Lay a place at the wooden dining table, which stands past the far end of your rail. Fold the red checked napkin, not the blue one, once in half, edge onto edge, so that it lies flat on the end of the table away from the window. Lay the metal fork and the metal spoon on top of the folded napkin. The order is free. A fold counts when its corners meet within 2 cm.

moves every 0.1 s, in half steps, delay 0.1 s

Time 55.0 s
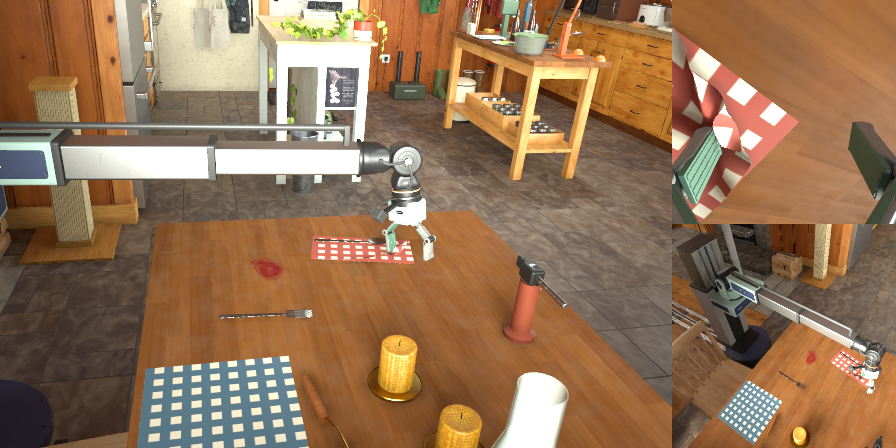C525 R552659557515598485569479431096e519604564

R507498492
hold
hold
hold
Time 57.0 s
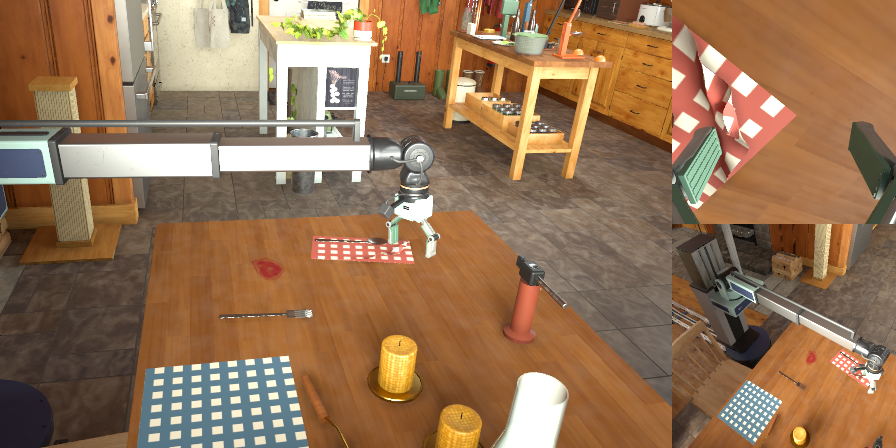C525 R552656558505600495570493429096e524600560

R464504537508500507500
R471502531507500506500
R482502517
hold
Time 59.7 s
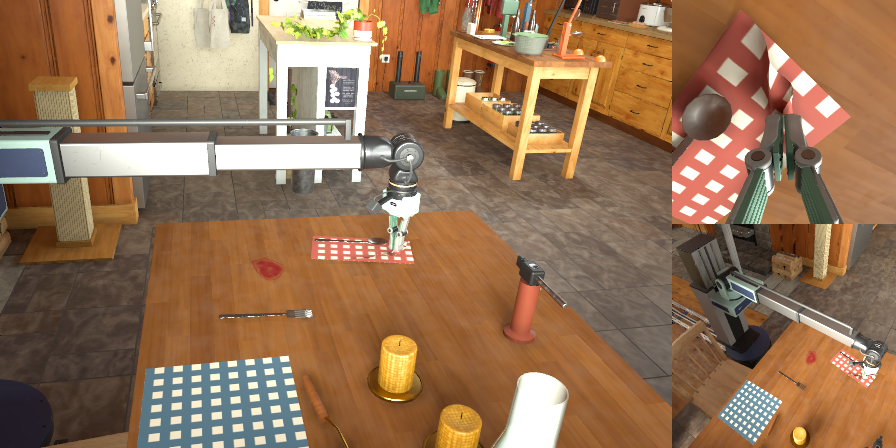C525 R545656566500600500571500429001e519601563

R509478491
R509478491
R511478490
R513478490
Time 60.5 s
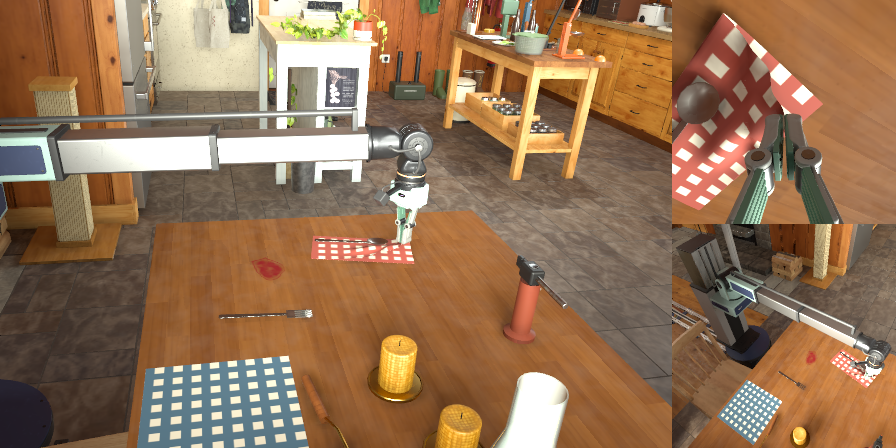C525 R548649562500600500571500430001e523594560

R505494496500500500500
hold
R500500500
hold
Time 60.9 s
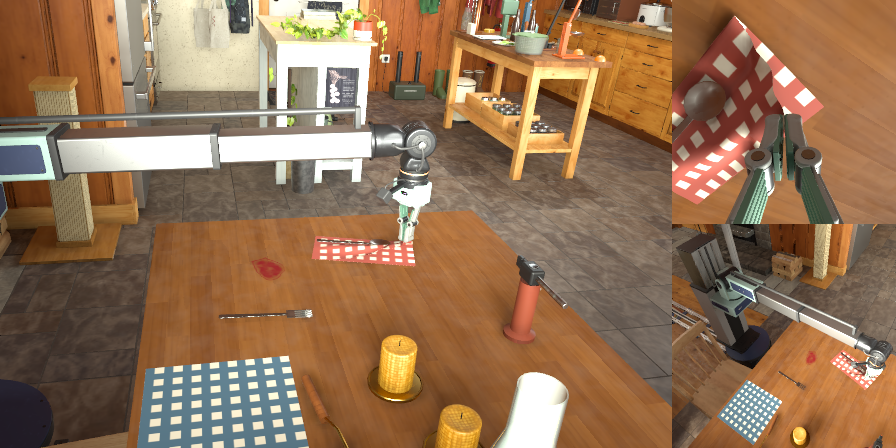C525 R549648561500600500571500430001e524593560

hold
R500500500500500500540
R500500500500500500540
R500500500500500500540
R500500500500500500540
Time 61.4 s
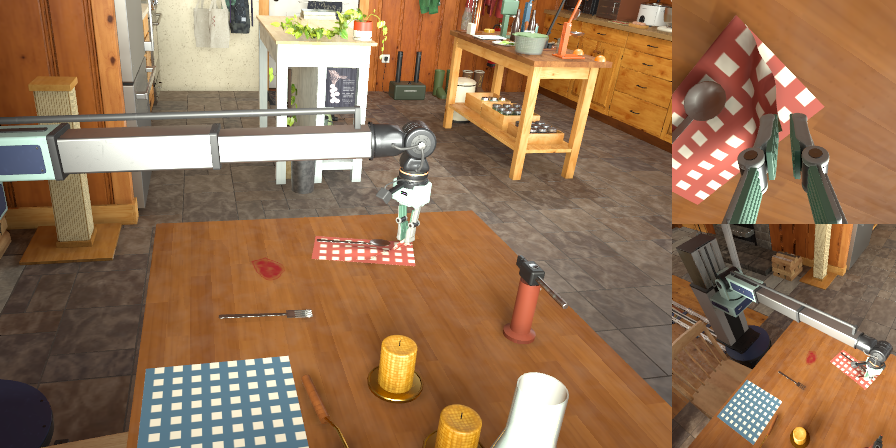C525 R549648561500600500571500430020e524593560

R500500500500500500540
R500500500500500500540
R500500500500500500540
R500500500500500500525
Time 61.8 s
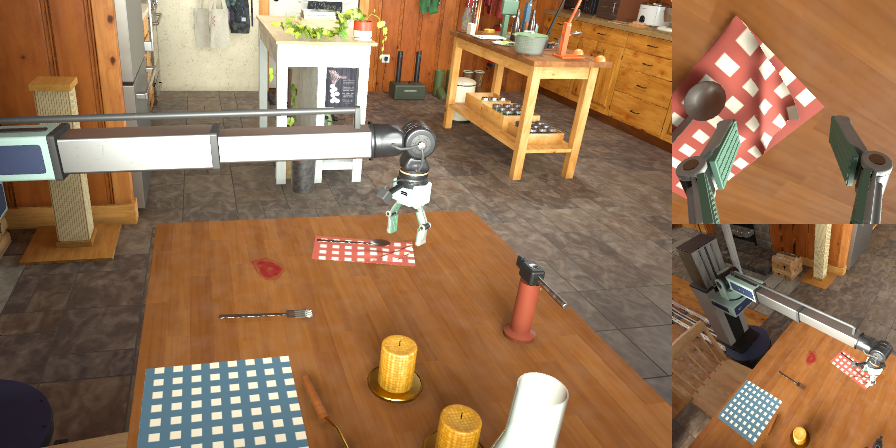C525 R549648561500600500571500430084e524593560

hold
hold
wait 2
R485500487500504500460
R467500471500508500460
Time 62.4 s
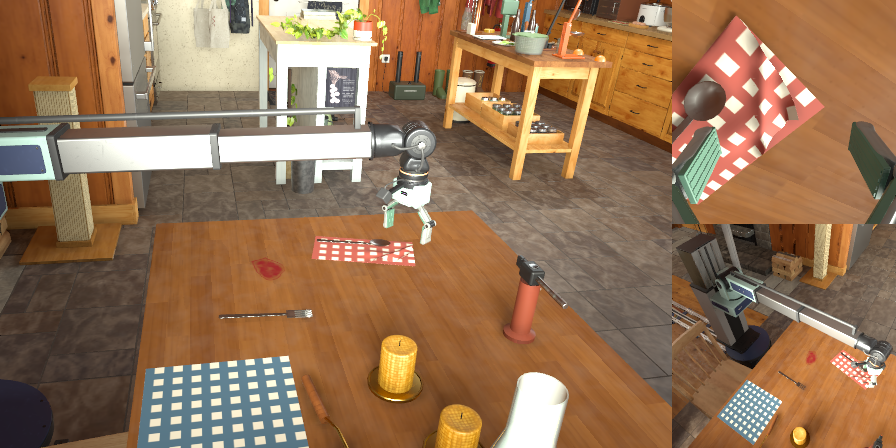C525 R549648561500600500571500430096e524593560

R442498448500514500460
R424496432500518500460
R409496419500522500475
R399496413500524500500
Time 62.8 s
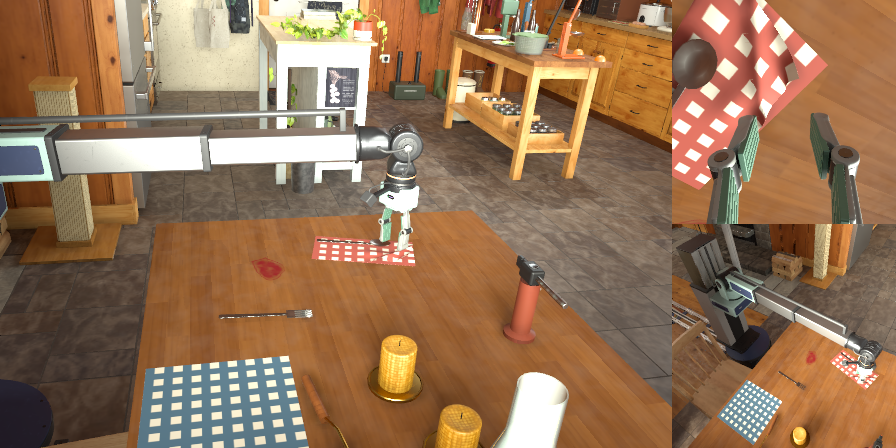C525 R539648553500600500565500424038e516593553

R396496410500526500500
R397496407500526500500
R398494409500526500500
R397494407500524500500
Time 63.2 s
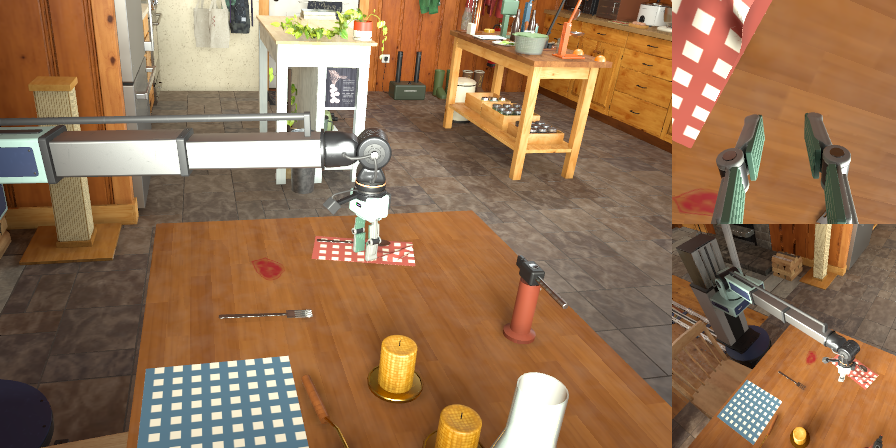C525 R522647537500600500553500415033e499592540

R396494410500524500500
R395496408500524500500
R398496409498526501500
R397496407498526501500
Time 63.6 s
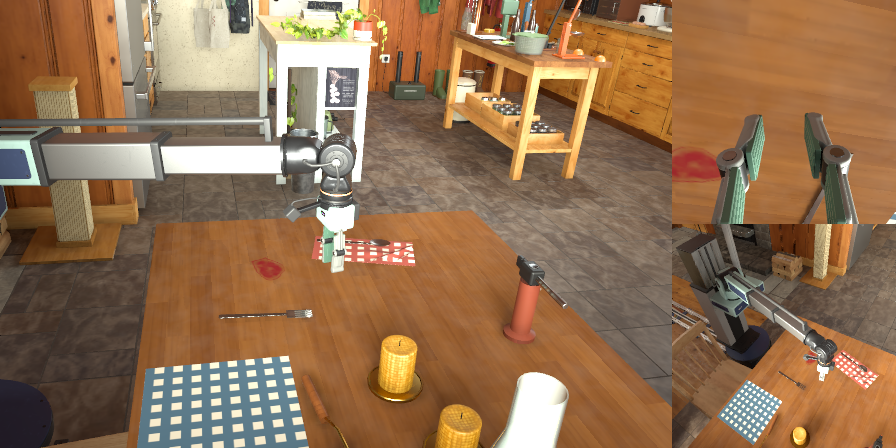C525 R504646522501600501540500409033e481592526

R397496407498524501500
R398498409500522500500
R403500415500520500500
R413504424501518502500
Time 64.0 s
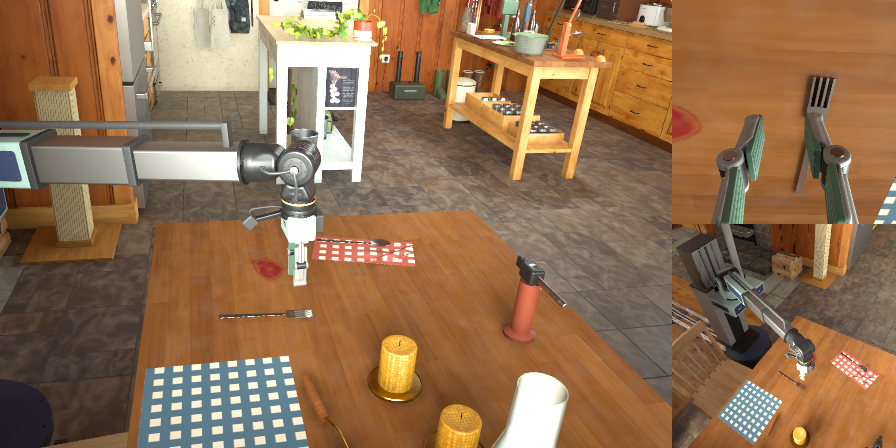C525 R487646506501600500527500404033e464591512

R433512441501516502500
R454518460500514500500
R476516478
R489508492498504501500
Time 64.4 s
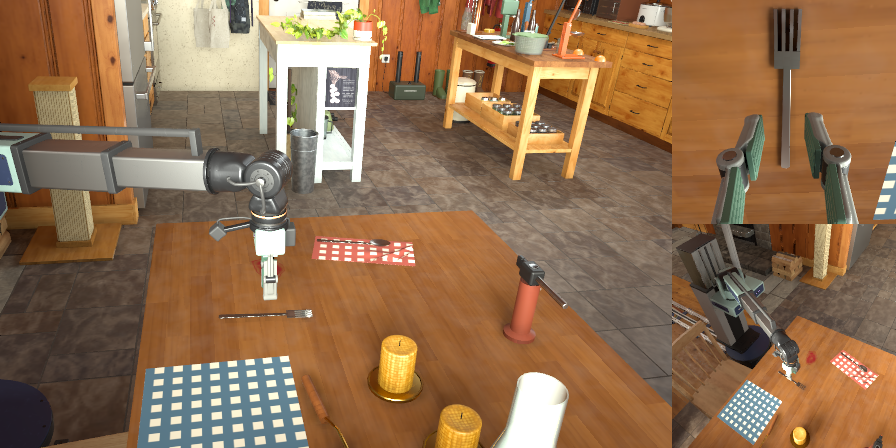C525 R476648497501600501518501402033e452593502

hold
hold
hold
R501514502500502500500
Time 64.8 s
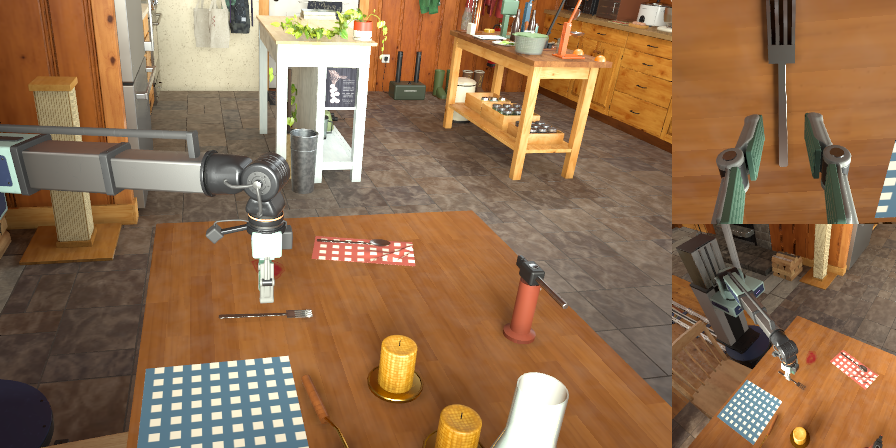C525 R475648496500600500517500401033e451594502

R501532502500504500500
R499548503500506500500
R498554501500506500500
R498550501
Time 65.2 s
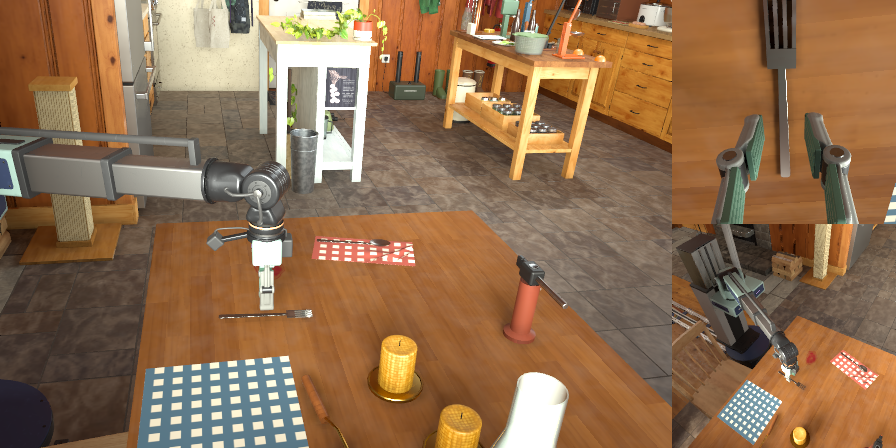C525 R475654496500600500515500401033e451597502

R500540500
R500524500
hold
hold
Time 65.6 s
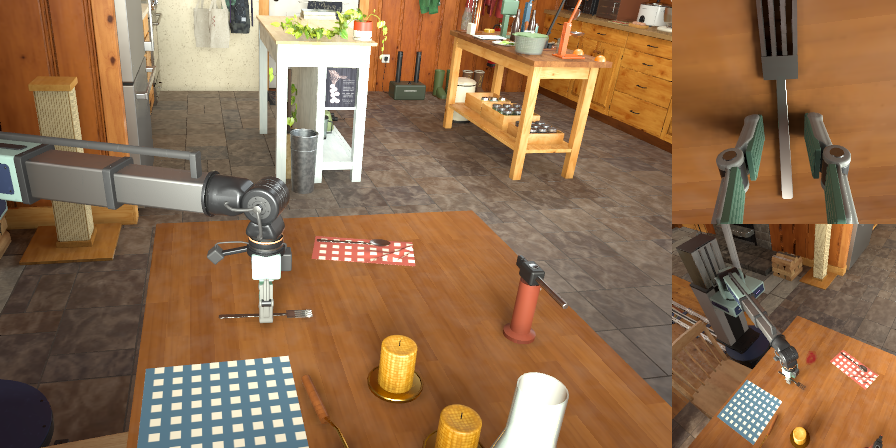C525 R475660496500600500513500401033e451603502

hold
R500500500500500500467
hold
hold
hold
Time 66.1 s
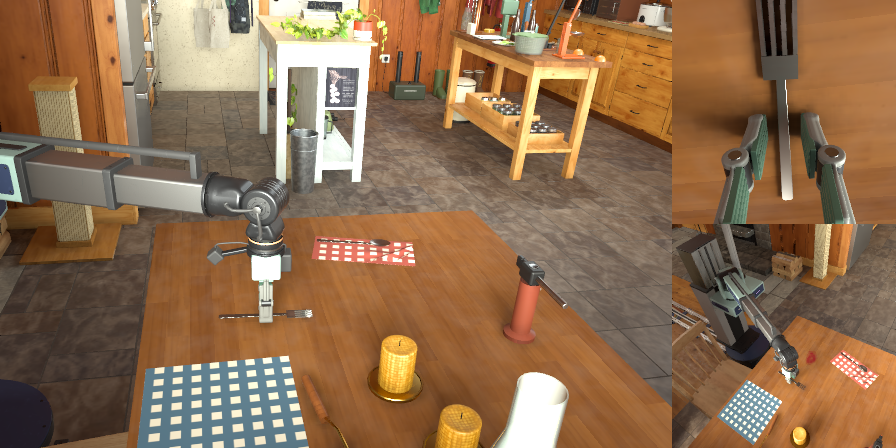C525 R475660496500600500513500401017e450604502

hold
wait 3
R500480500
R502458504
R509432514500502500500
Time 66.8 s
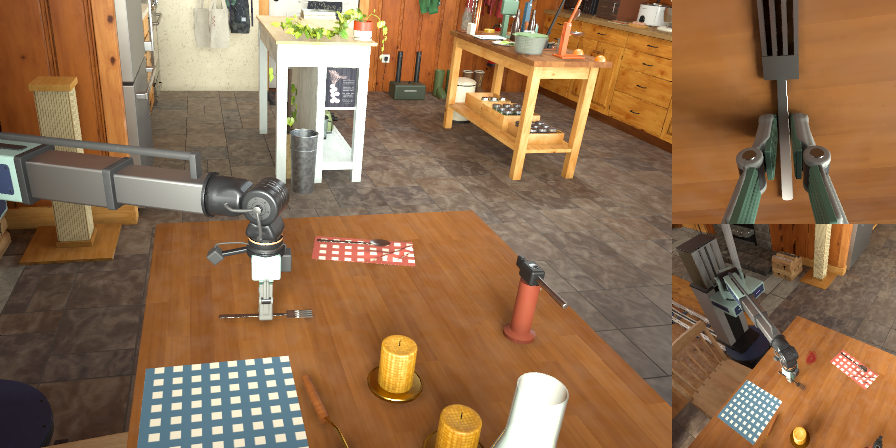C525 R475660496500600500513500401011e450603502

R521420530500504500500
R541430558500508500500
R560450585500510500500
R572476606501510502500
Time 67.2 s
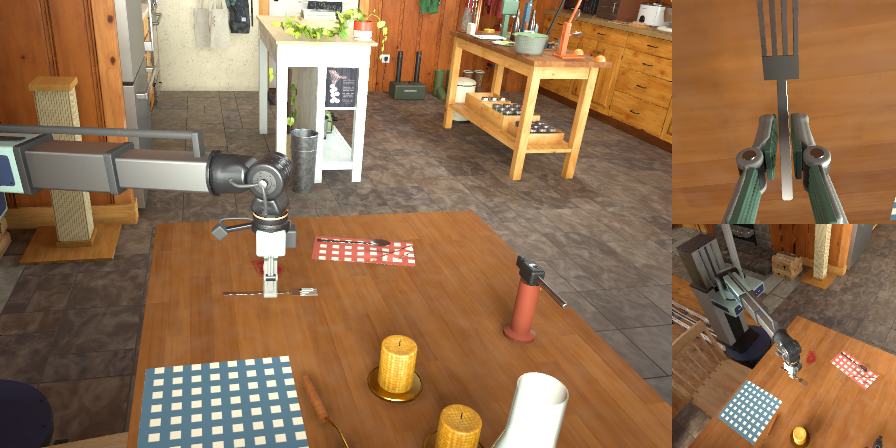C525 R479646502500600500510500401011e456591509

R579490616501510502500
R579498617500510500500
R579500617500510500500
R579500616500508500500
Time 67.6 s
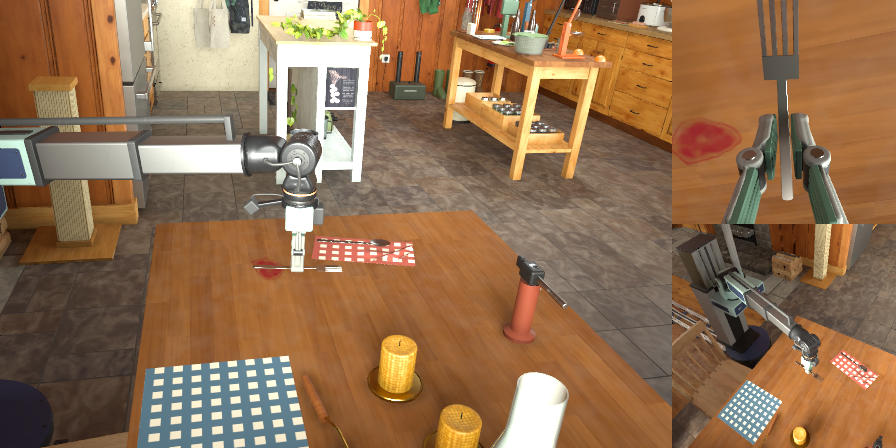C525 R490644519499600500505500400011e466590522

R580500615502508499500
R580500615502508499500
R579502617501510497500
R579502616500510500500
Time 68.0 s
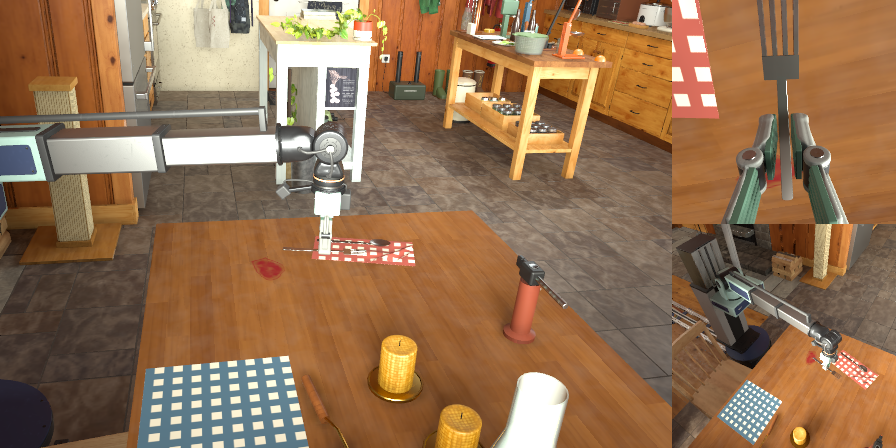C525 R505644541499600500500500400011e483590543

R577504612500508500500
R574512596500506500500
R566522575
R552532544
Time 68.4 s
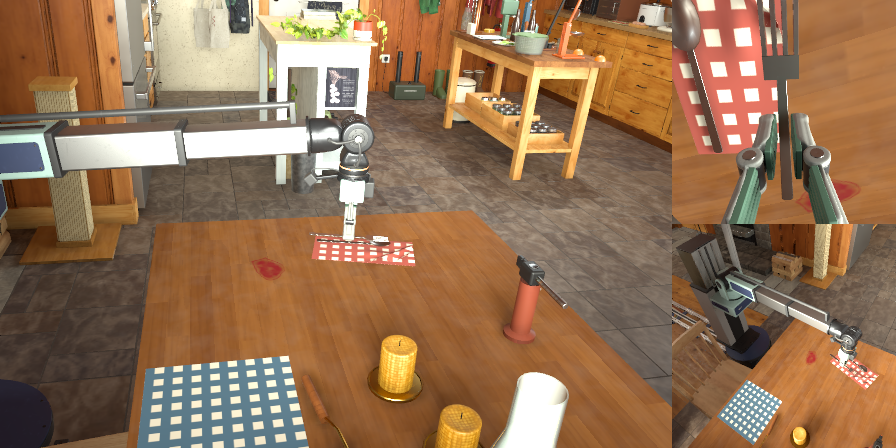C525 R517645558499600500495500400011e493590556

R536532521
R520524506
hold
hold
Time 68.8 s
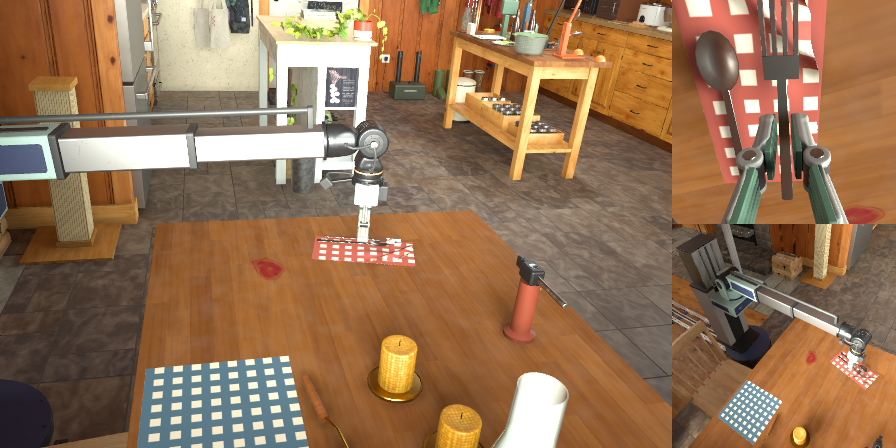C525 R524650563499600500495500400011e500595561

hold
R505508496
R507516492
R513522490
R513522490502500499500
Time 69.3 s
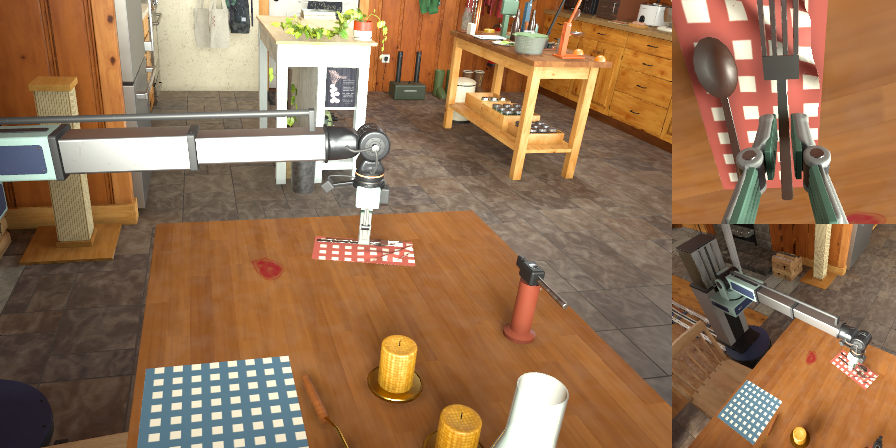C525 R525652563500600500495500400011e501596561

R515520489
R515520489
R516520488
R517520490
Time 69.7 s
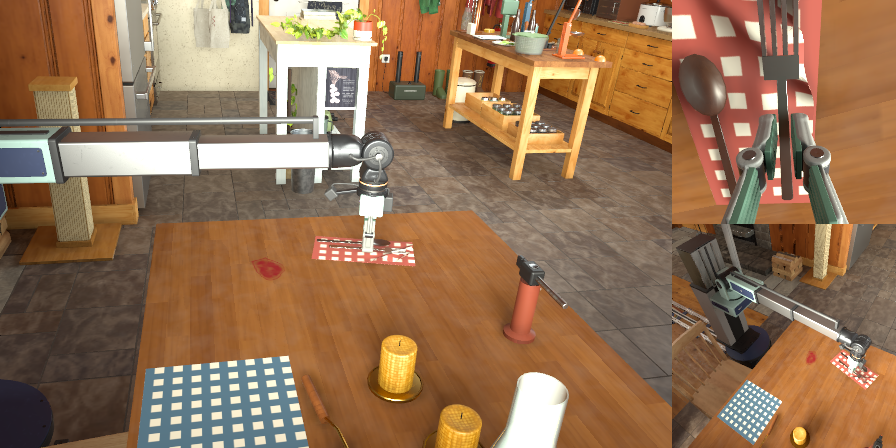C525 R528656561500600501494501400011e503600559

R519516489
R518512487
hold
R506504495
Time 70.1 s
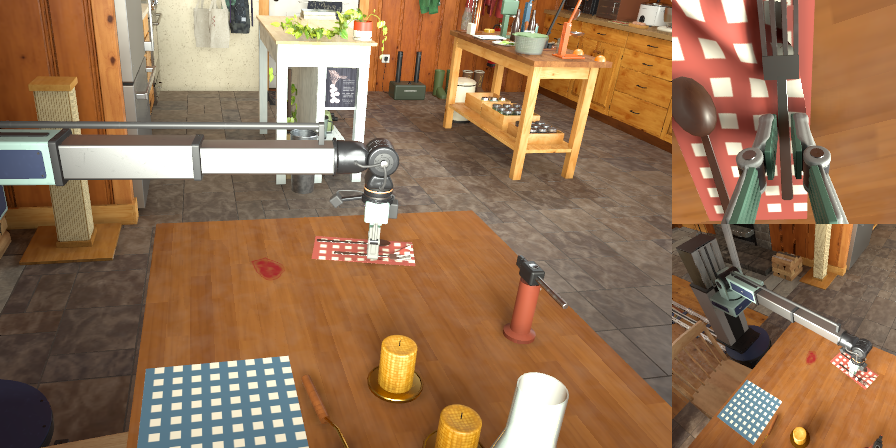C525 R531659559500600501495501400011e506602557

hold
hold
R502500499500506500500
R504500498500510500500
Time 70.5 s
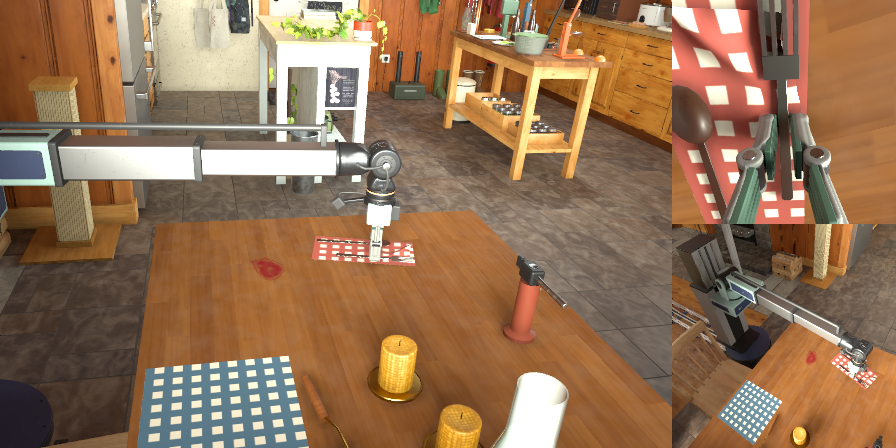C525 R531659558500600501495501400011e507603556

R505500497498514501500
R505500497498516501500
R506500499498516501500
R504500500501514502500
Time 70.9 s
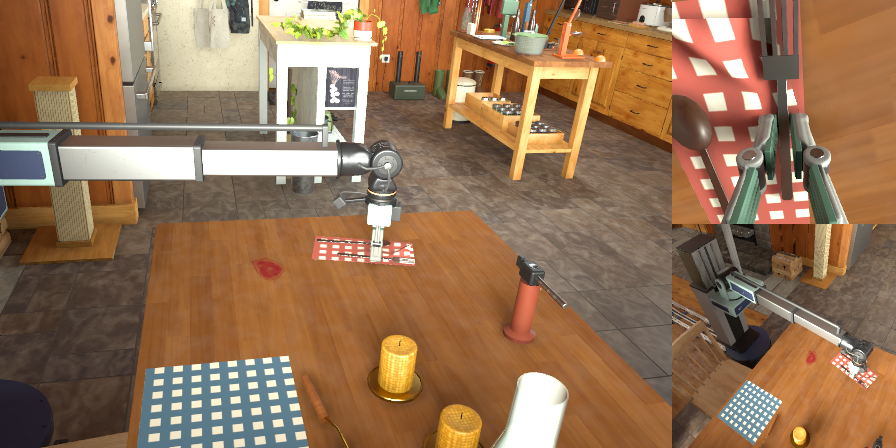C525 R532659558500600500486500401011e508603556

R504500500501510502500
hold
hold
hold
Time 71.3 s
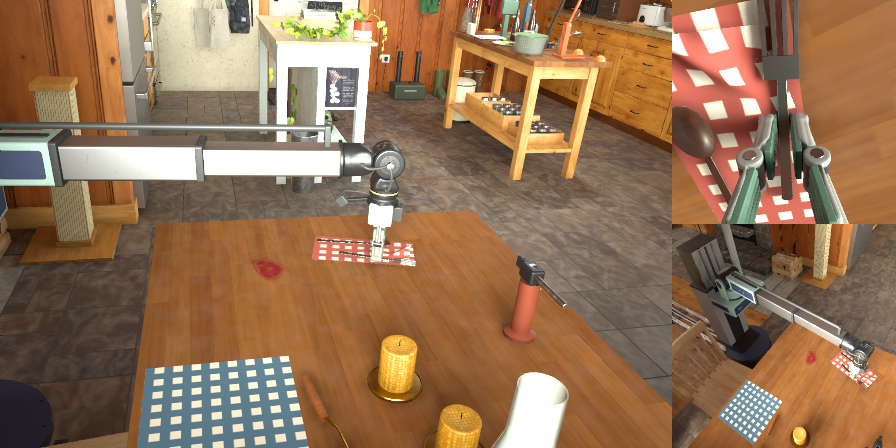C525 R533659558499600500481500402011e509603556

R500486500
R498474501
R490464507499496498500
R481466516499490498500
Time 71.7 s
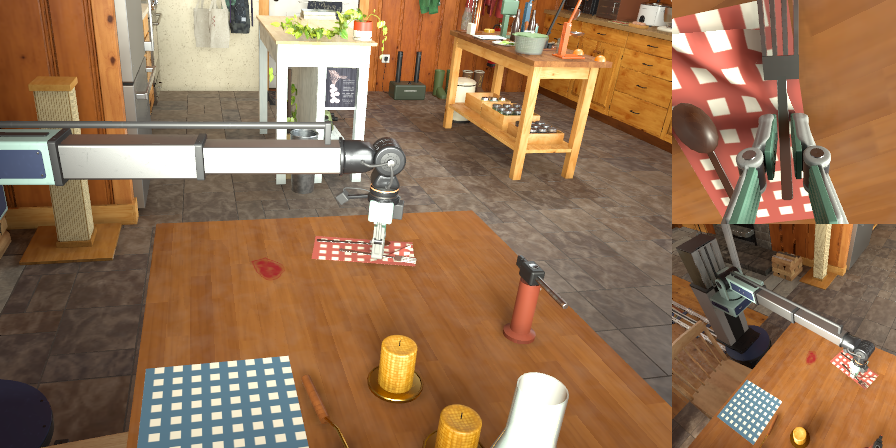C525 R533656558499600500481500402011e508600556

R470476525499488498500
R463486530500488500500
R461494534500488500500
R461496534500488500500
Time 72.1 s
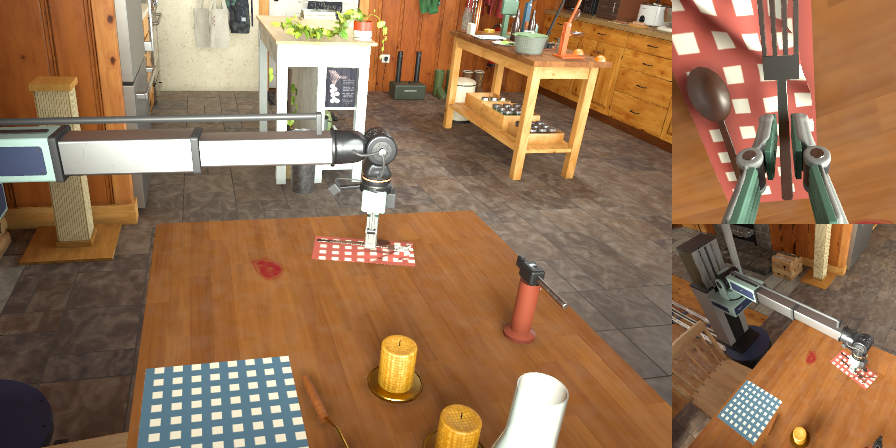C525 R528653562500600500487500401011e504597559

R465498530499488498500
R470498525502490499500
R481498516
R491498509
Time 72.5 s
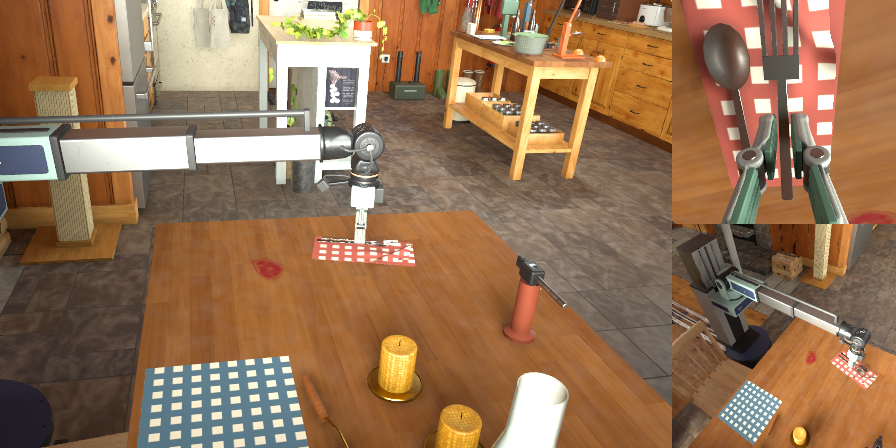C525 R522653567500600500494500400011e498597564

hold
hold
hold
R508500498497488499500
R516500497497478499500
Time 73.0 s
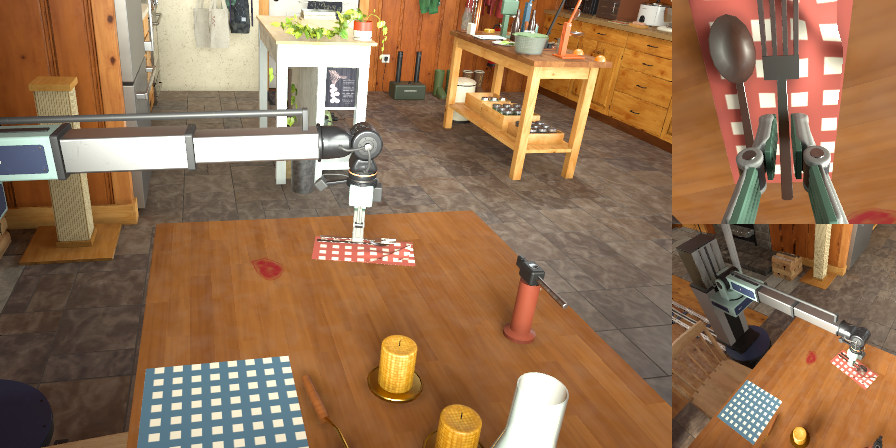C525 R521652568500600500495500400011e497597565

R525502493498466501500
R530502493500460500500
R535504490500456500500
R537506489500458500500
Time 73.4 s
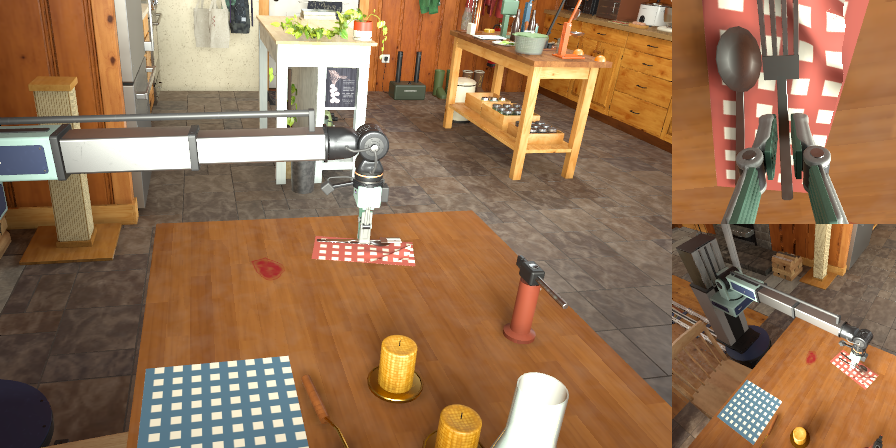C525 R526653566500600500514500401011e500597564

R539516488500462500500
R536524487500470500500
R526526490500480500500
R515522491
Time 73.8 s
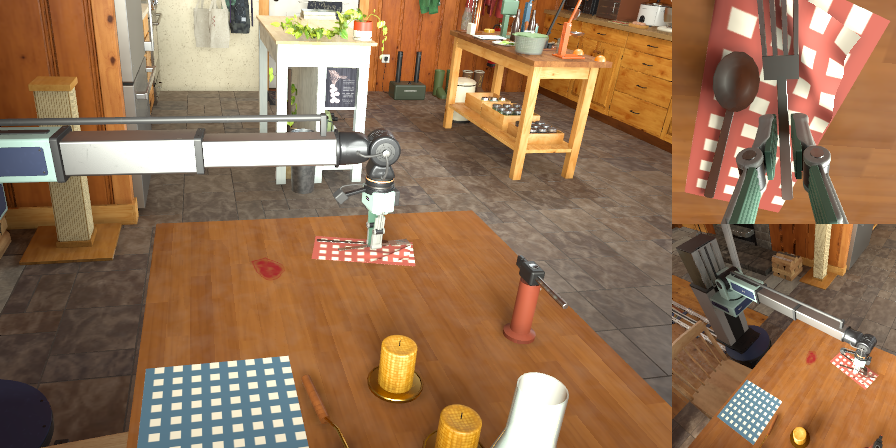C525 R532655565500600500535500406011e506599563

R506520490
R504516489499504498500
R501512488500510500500
R499506487500516500500
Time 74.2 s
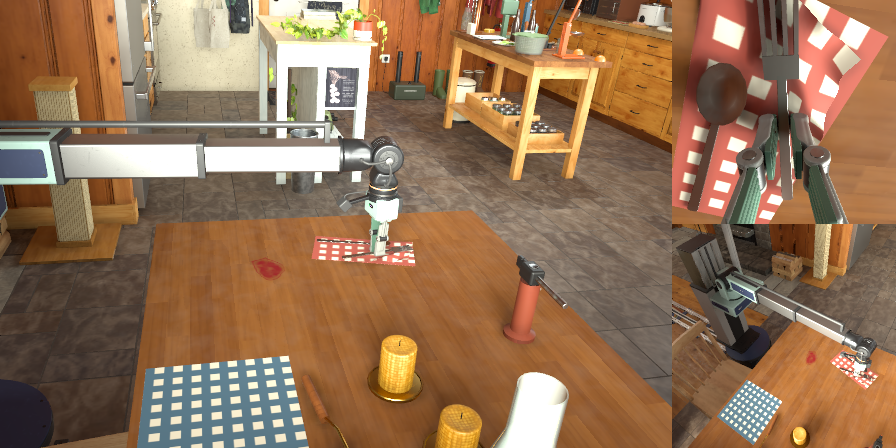C525 R533659563500600499536499407011e508602561

R497502488500520500500
R496500491500524500500
R497500493500524500500
R497500495500526500500
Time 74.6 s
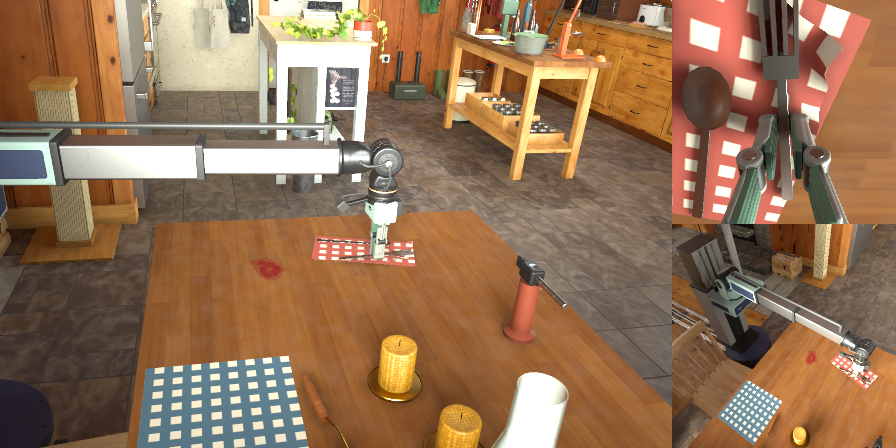C525 R533659561500600499523499403011e508603559

R497500493500524500500
R497500493500524500500
R497500493500524500500
R497500493500526500500
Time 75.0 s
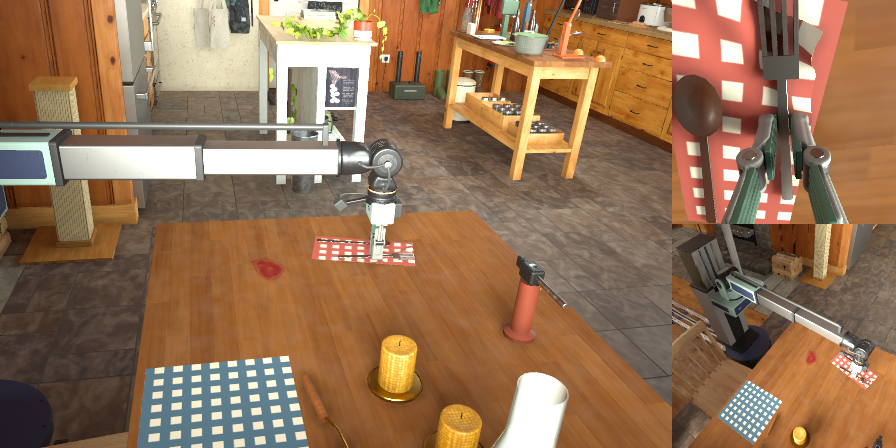C525 R532659560500600499511499401011e507603559

R497500493500524500500
R497500493500522500500
R497500495500516500500
hold
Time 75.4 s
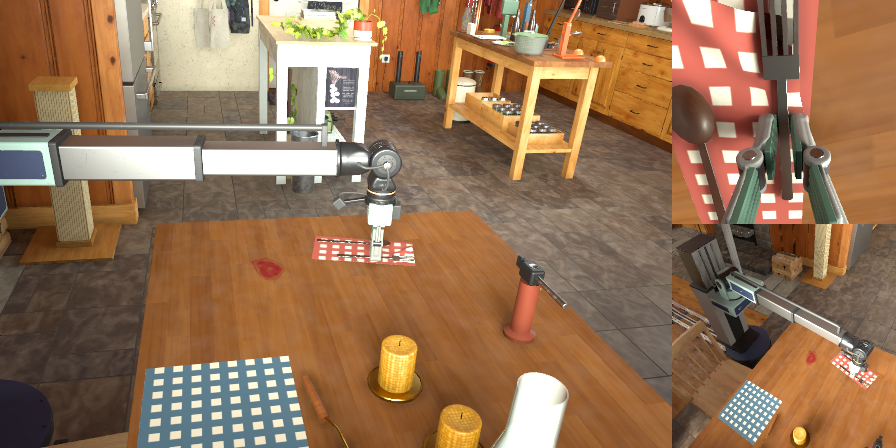C525 R532659559500600499497499400011e507603557

hold
hold
R499490507
R497482517
R496482529
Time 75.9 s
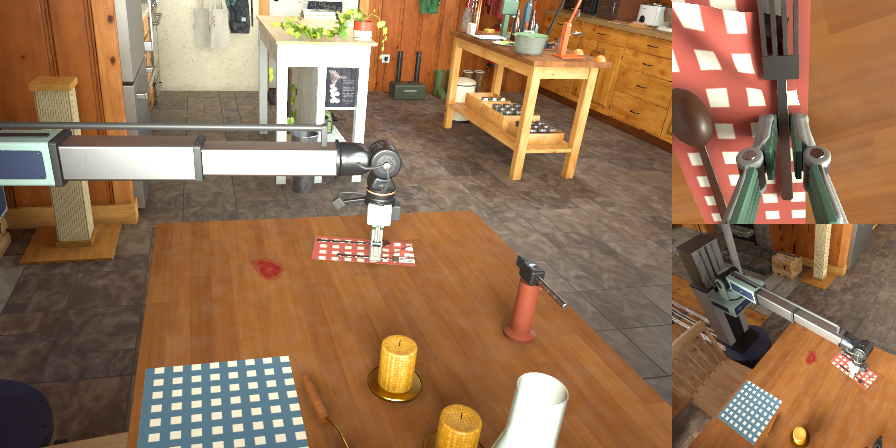C525 R532659559500600499494499400011e507603557

R496490535
R500506529
R502516519502500499500
R503516507
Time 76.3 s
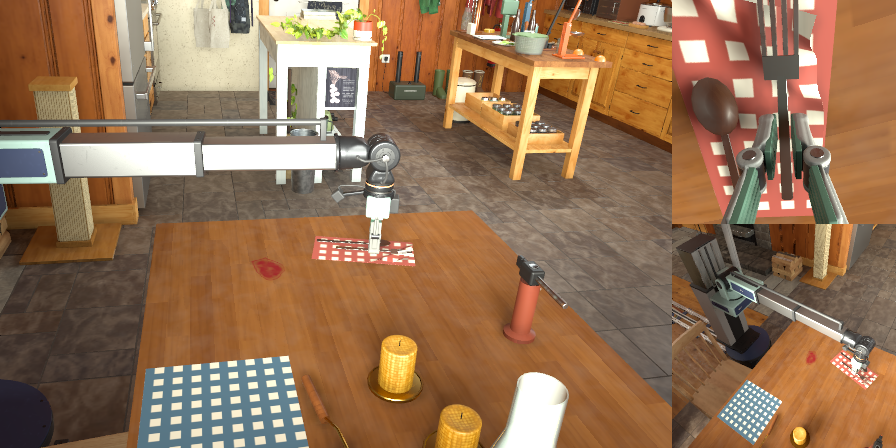C525 R531657564500600499494499400011e506601562

hold
hold
hold
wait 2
R500500500500500500510
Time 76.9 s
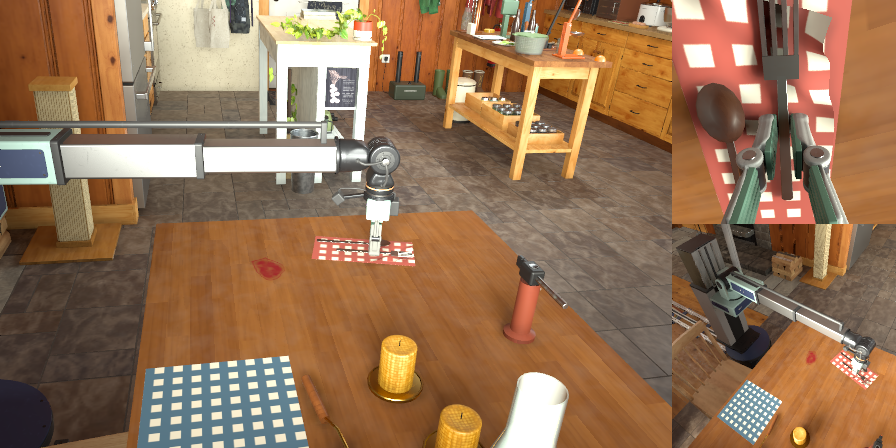C525 R532659565500600500494500400011e506603562

hold
hold
hold
R502490499
R502470499
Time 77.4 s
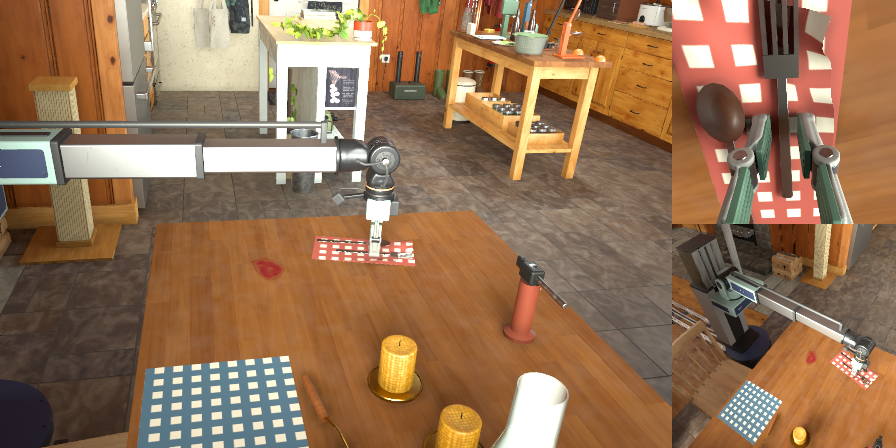C525 R532659565500600500494500400021e506603562

R516448492
R538436482499500498500
R566442471498500496500
R587458464499500494500
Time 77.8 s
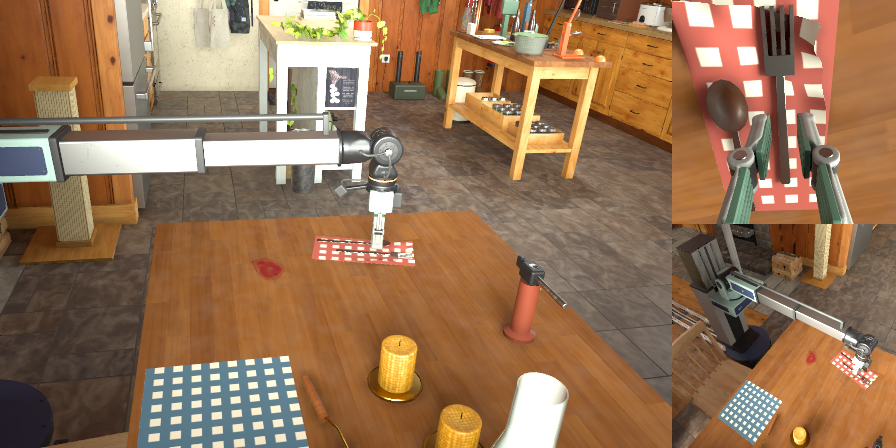C525 R534652564501600500494500400021e509597561

R589476463
R578488468500500496500
R553492477
R527496487
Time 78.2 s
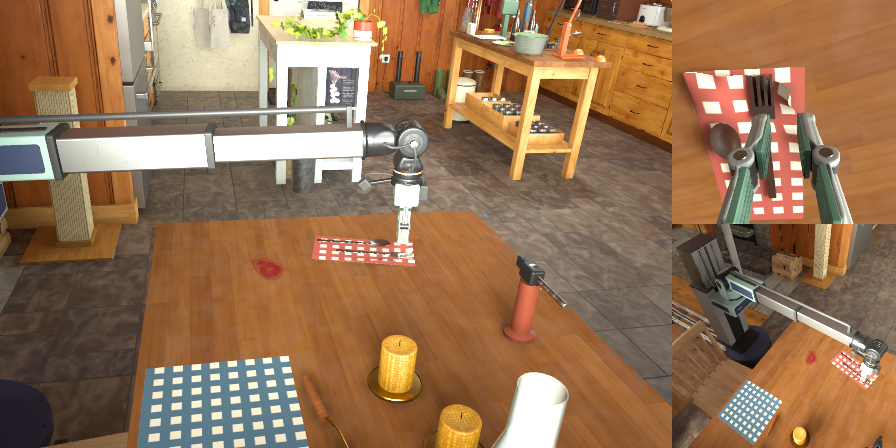C525 R548647558503600500494500400021e521592556

R511498495
hold
hold
hold
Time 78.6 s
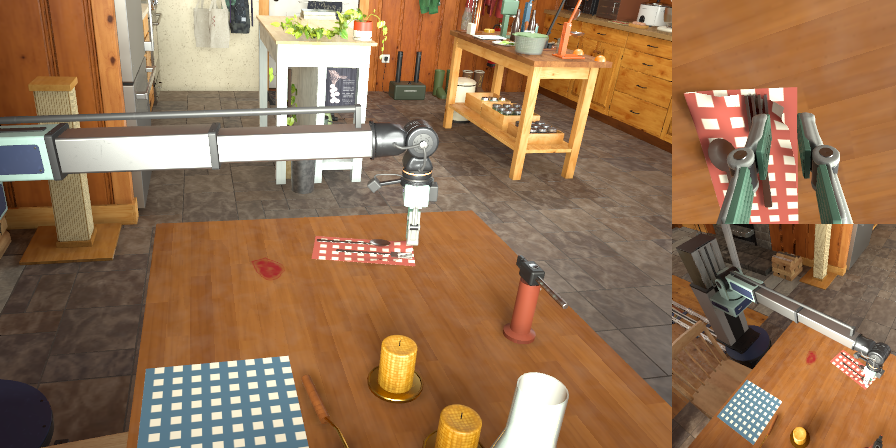C525 R552646556504600500494500400021e524591555

R501518502500500496479
R501538502498500492500
R502558504500500491500
R504562503498500492500
R504554500
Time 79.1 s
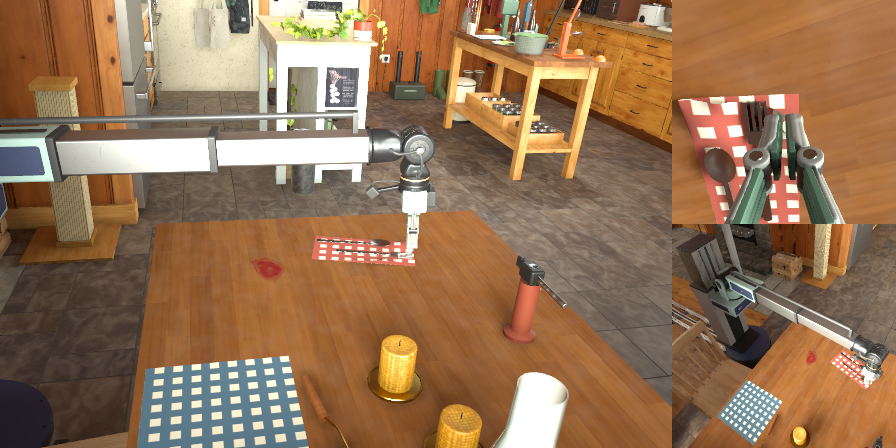C525 R552651556507600499494500400000e523596555

R506542499
R504526498
hold
hold
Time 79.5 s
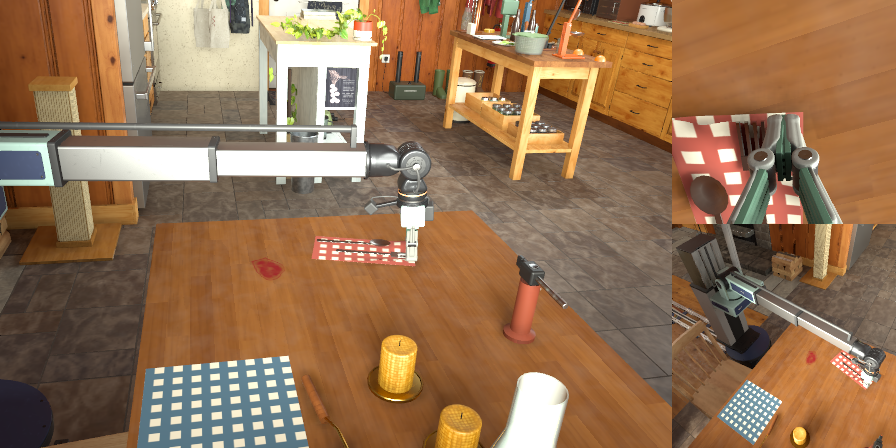C525 R553659557509600499494499400000e522603556

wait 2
R500500500
R500502500
hold
R500504500
hold
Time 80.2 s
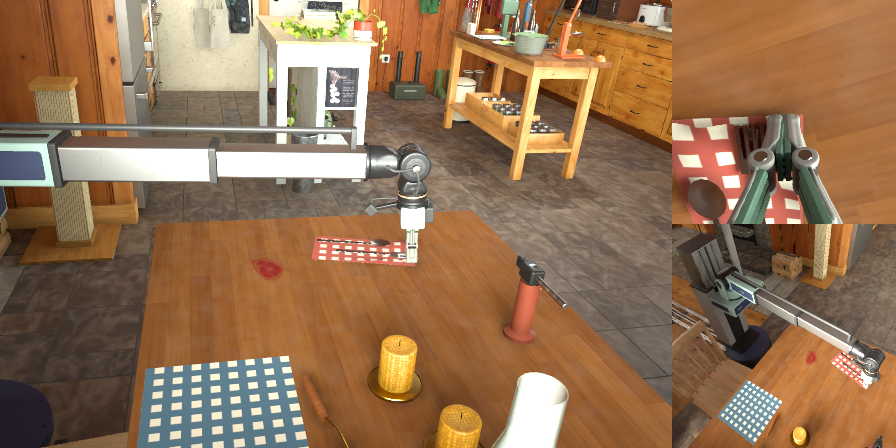C525 R553660556509600499494499400000e522603556

hold
hold
R504500498
R506502495
R509502491502500499500
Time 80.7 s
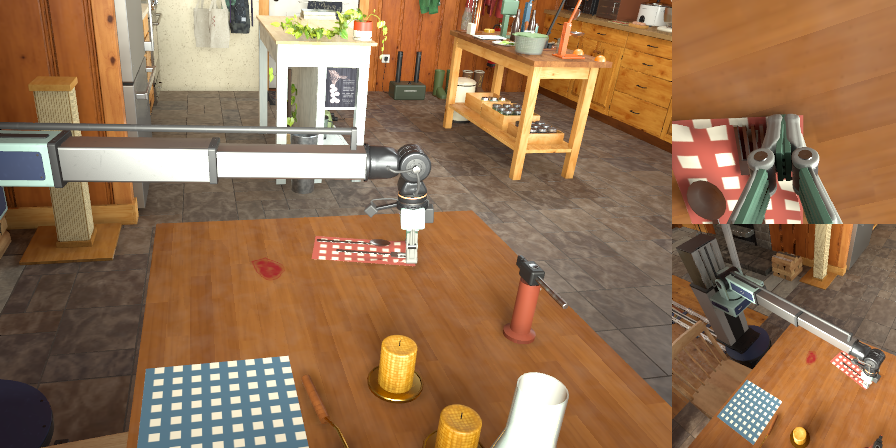C525 R553660556509600499494499400000e522604556

R509502491
R509502491
R510502493
R510502493
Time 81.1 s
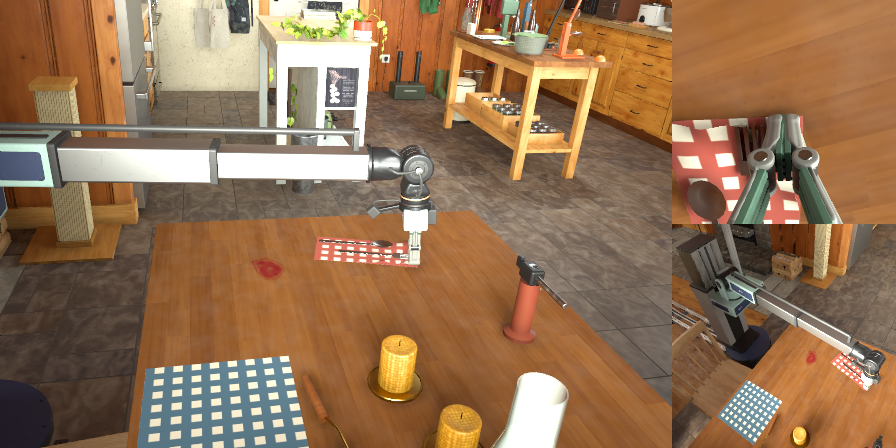C525 R554660555510600500494500400000e524604554

R508502494
R506502495
hold
hold
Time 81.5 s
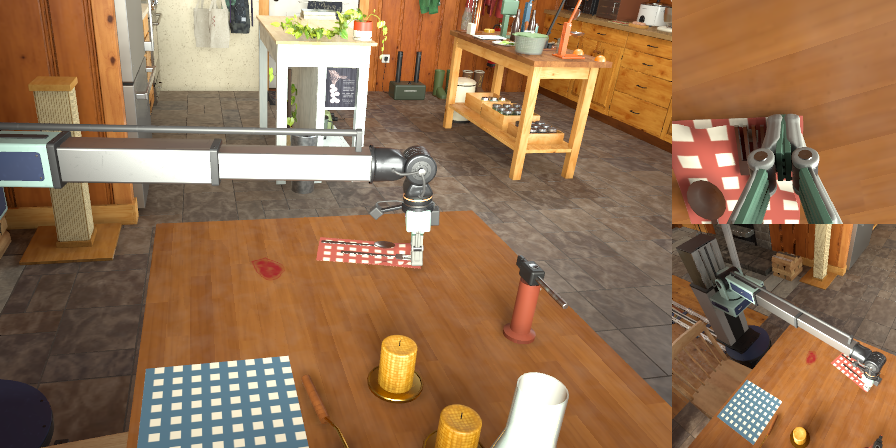C525 R555660554510600500494500400000e525604553

hold
R500488500
R498472501
R496452500
R492440502
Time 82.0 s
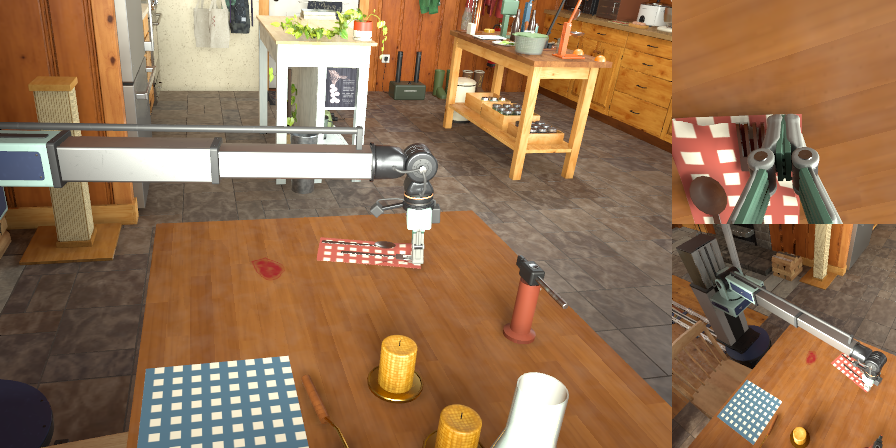C525 R556657554510600500494500400000e525602553

R492444502
R492452502
R496468500
hold
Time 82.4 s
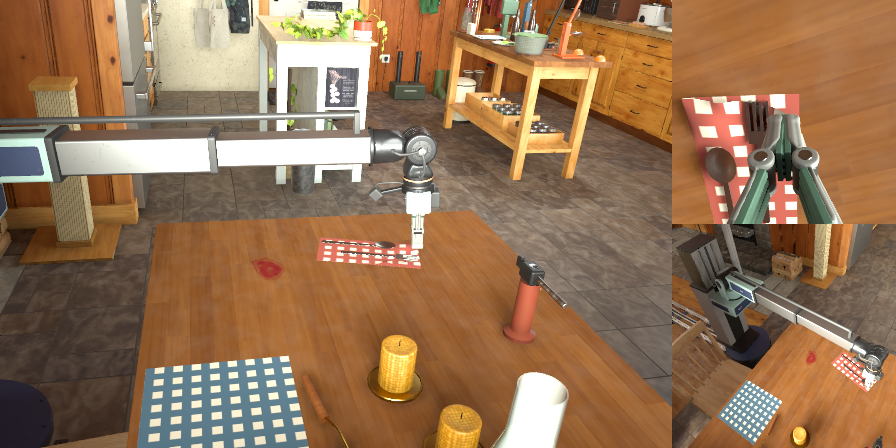C525 R554647554510600500494500400000e523593553

hold
hold
R498502501498492501540
R496504502498484501540
R494506501496474502540
